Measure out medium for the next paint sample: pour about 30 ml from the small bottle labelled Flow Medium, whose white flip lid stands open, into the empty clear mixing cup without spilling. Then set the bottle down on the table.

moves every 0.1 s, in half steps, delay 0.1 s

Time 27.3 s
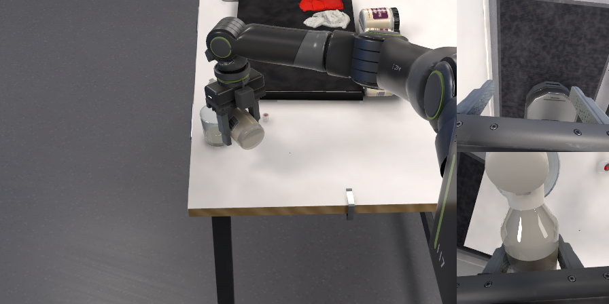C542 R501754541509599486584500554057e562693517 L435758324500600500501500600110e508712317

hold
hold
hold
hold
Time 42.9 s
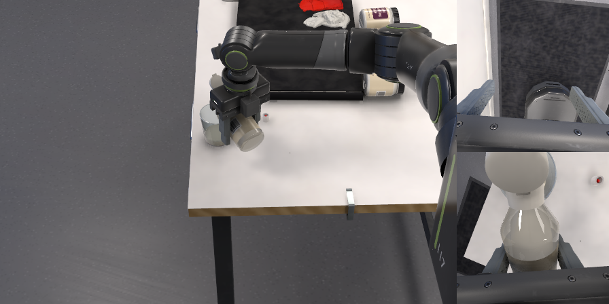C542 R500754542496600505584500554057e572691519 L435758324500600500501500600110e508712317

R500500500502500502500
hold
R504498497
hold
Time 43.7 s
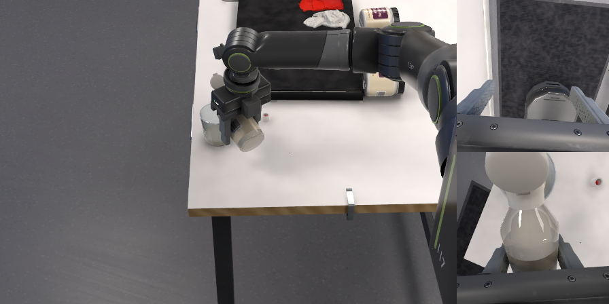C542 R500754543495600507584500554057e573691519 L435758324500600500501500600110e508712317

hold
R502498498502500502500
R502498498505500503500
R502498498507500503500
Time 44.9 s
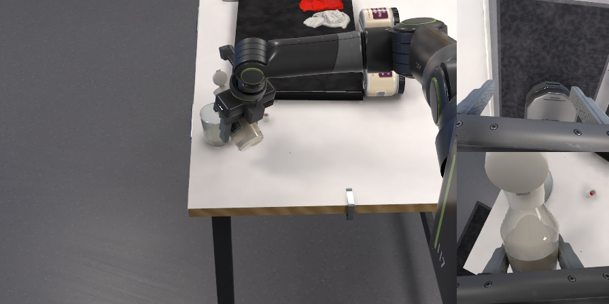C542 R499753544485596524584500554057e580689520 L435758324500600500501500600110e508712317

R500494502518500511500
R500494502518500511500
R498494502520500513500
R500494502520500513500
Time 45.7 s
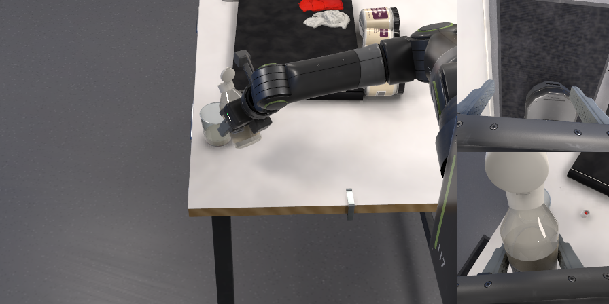C542 R498751546468580551584500554057e588692518 L435758324500600500501500600110e508712317

R509494505520500513500
R511494504520500513500
R513496504522500513500
R515496506522500513500
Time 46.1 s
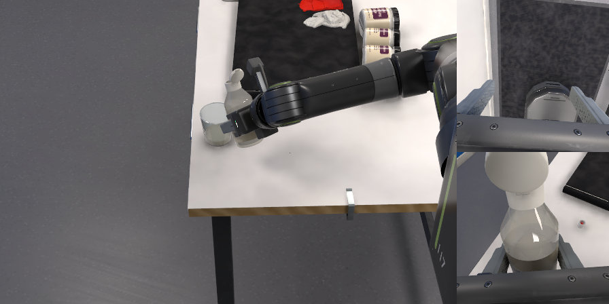C542 R499749547460567562584500554057e593696515 L435758324500600500501500600110e508712317

R515494506520500513500
R517494506518500513500
R517494507518500511500
R519496507518500511500
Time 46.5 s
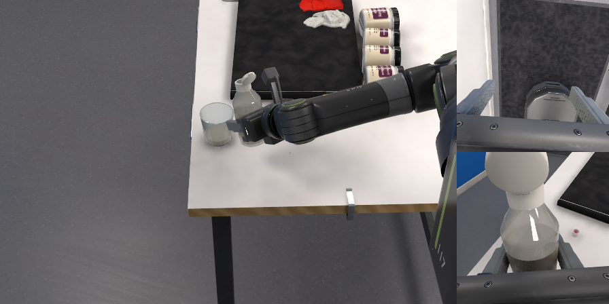C542 R502748549454552572584500554057e598700511 L435758324500600500501500600110e508712317

R521496507518500511500
R521498505516500510500
R519502505513500508500
R519508505513502508500
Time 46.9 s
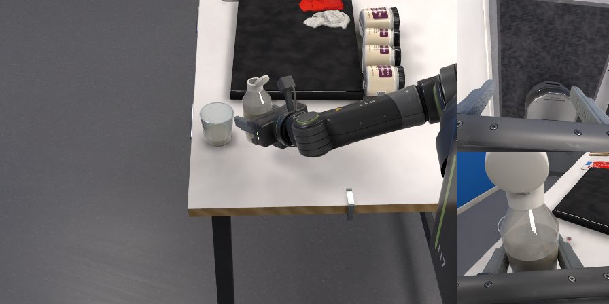C542 R506748551450539578584500554057e603703508 L435758324500600500501500600110e508712317

R519514505511502508500
R519518503509500507500
R516520502507500505500
R514522502505500503500
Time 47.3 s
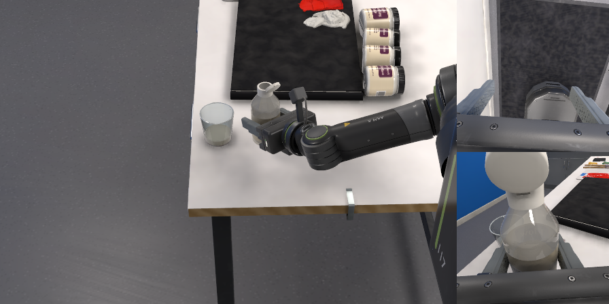C542 R510750552449529581585500553057e606707503 L435758324500600500501500600110e508712317

R512522500504500501500
R510522499
R508522499
R508522499
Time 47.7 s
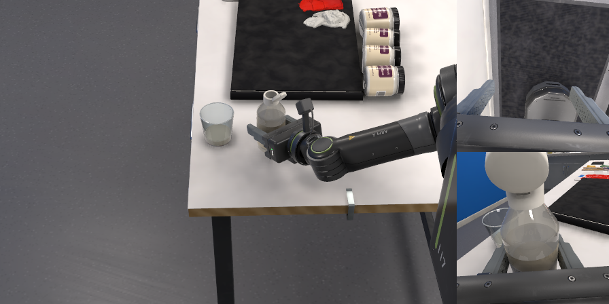C542 R512755553449526582585500553057e607711499 L435758324500600500501500600110e508712317

R506520499
R504514497
R504508497
R502504498
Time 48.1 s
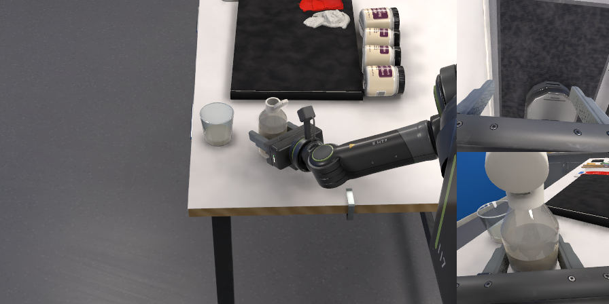C542 R513760553449526582585500553057e606714497 L435758324500600500501500600110e508712317

R502504498
hold
hold
hold
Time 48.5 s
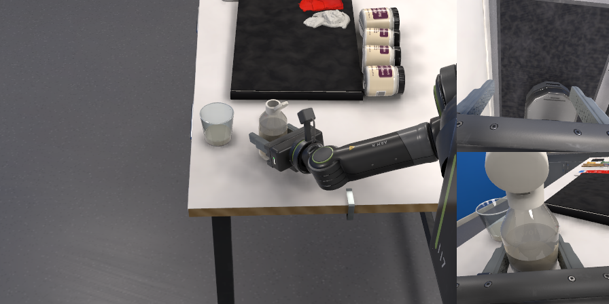C542 R513761553449526582585500553057e606714496 L435758324500600500501500600110e508712317

hold
R502502500
R502504500
hold
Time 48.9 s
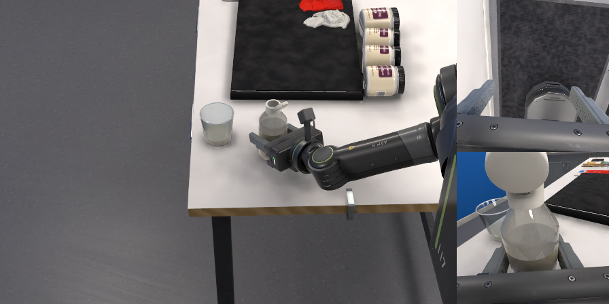C542 R513761553449526582585500553057e606714496 L435758324500600500501500600110e508712317

R502500498
hold
hold
hold
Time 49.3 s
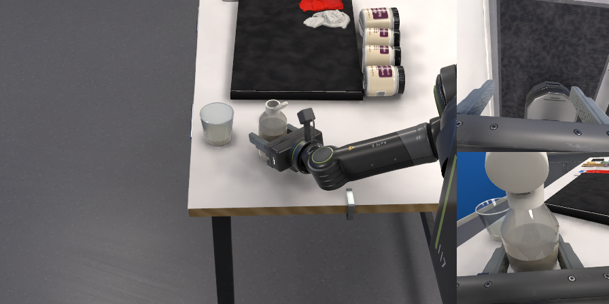C542 R513761553449526582585500553057e606714496 L435758324500600500501500600110e508712317

hold
hold
R504500497500500500540
R504500497500500500540
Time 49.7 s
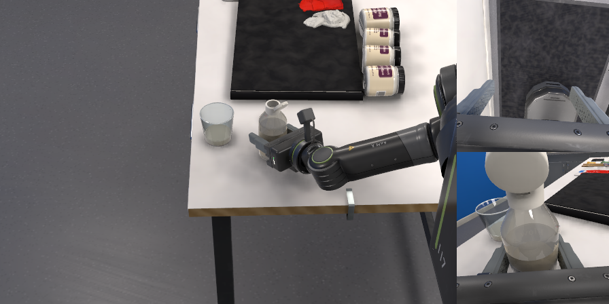C542 R513761553449526582585500553057e606714496 L435758324500600500501500600110e508712317

R502500498500500500540
R502500498500500500540
R502500498500500500540
R502500500500500500536
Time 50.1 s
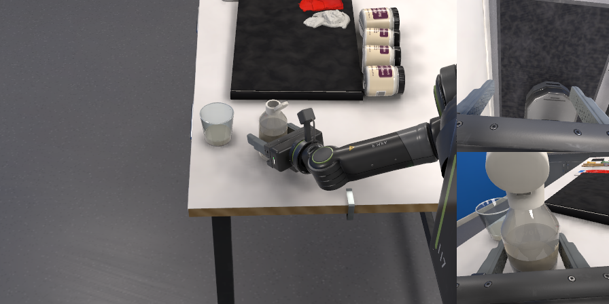C542 R513761553449526582585500553074e606714496 L435758324500600500501500600110e508712317

hold
hold
R503500495
R505498491
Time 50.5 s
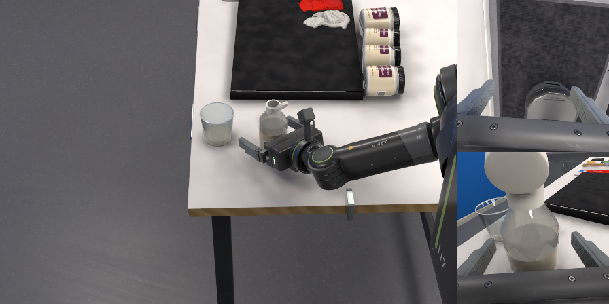C542 R513761553449526582585500553110e606714496 L435758324500600500501500600110e508712317

R510496486
R515494478500500502500
R520490469
R525486462
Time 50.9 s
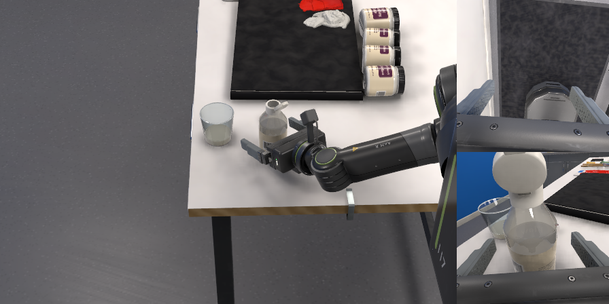C542 R515760551448526582585500553110e608714495 L435758324500600500501500600110e508712317

R528484457
R530482455
R532482455
R534480454
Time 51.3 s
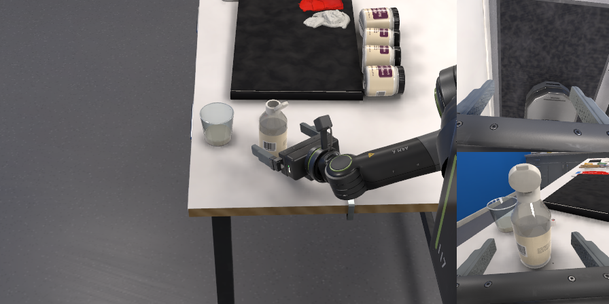C542 R520756542448526582585500553110e616713492 L435758324500600500501500600110e508712317

R532478455
R528478455
R524478458
R523480462
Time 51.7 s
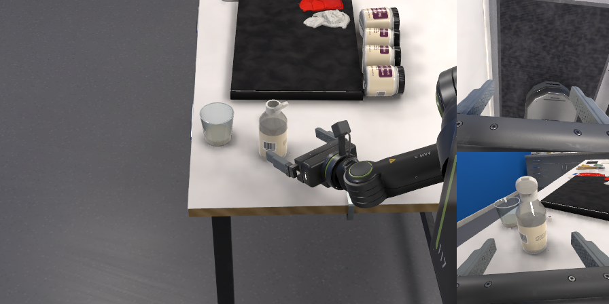C542 R527751532448526582585500553110e624711487 L435758324500600500501500600110e508712317

R518484471
R513490480
R508494487
R505498493
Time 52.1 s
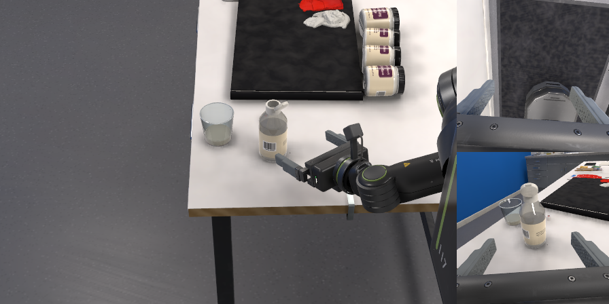C542 R531748525448526582585500553110e628711483 L435758324500600500501500600110e508712317

hold
hold
hold
hold
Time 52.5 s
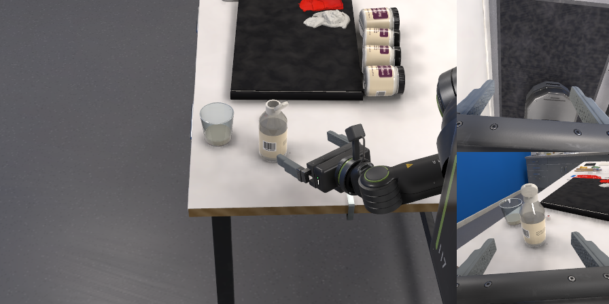C542 R531747525448526582585500553110e629711483 L435758324500600500501500600110e508712317

R502502498
hold
hold
hold
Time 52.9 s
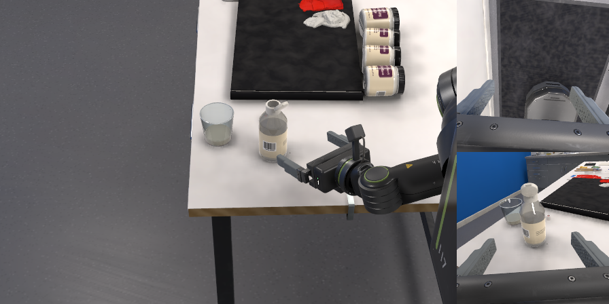C542 R531748525448526582585500553110e629711483 L435758324500600500501500600110e508712317

hold
hold
hold
hold
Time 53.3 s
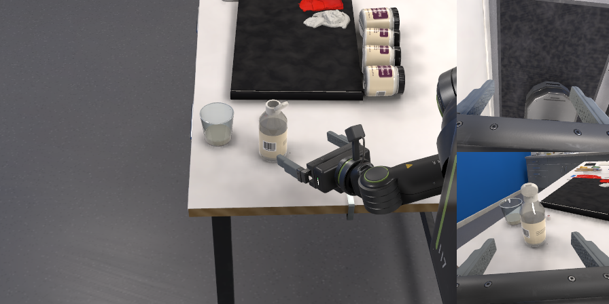C542 R531748525448526582585500553110e629711483 L435758324500600500501500600110e508712317

hold
hold
hold
hold
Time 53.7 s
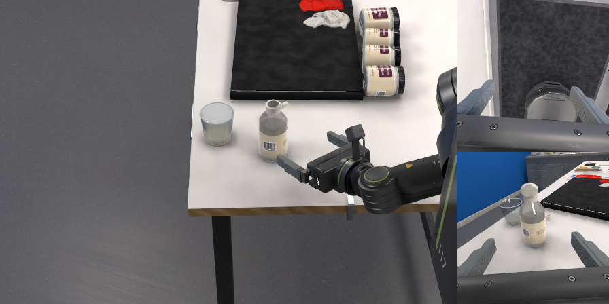C542 R531748525448526582585500553110e629711483 L435758324500600500501500600110e508712317

hold
hold
hold
hold
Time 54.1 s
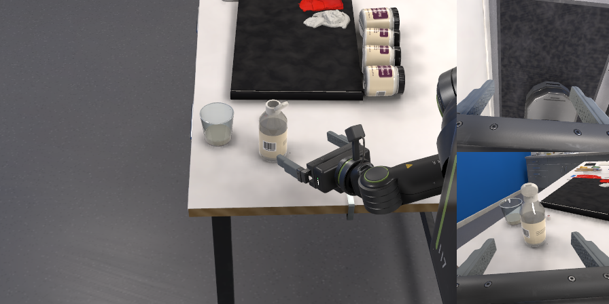C542 R531748525448526582585500553110e629711483 L435758324500600500501500600110e508712317

done
